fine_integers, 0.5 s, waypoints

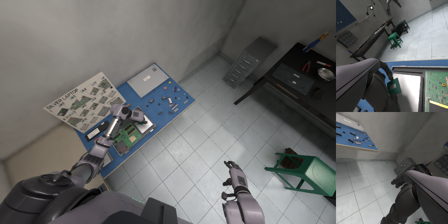R 230 -330 976, 0 0 -100, 100 0 0, 96, tips 15 -12 123, 26 105 124, 5 106 125, -16 106 122, -40 102 103. L 377 295 865, 0 -2 -100, -27 96 -2, 19, tips 15 -22 108, 23 -68 109, 5 -44 65, -12 -42 58, -28 -39 53. Base. Head 19 69. Camera 213 18 1709, 34 12 -93, 32 -95 0
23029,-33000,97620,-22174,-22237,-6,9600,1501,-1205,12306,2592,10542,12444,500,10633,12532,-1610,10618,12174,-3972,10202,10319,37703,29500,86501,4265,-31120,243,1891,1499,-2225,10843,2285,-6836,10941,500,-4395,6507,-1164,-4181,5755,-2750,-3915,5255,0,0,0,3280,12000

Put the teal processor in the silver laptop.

23030,-33000,97657,-22215,-22220,8,9600,1499,-1201,12307,2592,10541,12444,500,10632,12533,-1610,10617,12175,-3972,10201,10319,25417,31401,85320,-4354,-30935,665,406,1539,-2576,10702,2183,-6316,10743,500,-4396,6498,-1142,-4103,5826,-2709,-3842,5320,13,-4,1,3280,12000
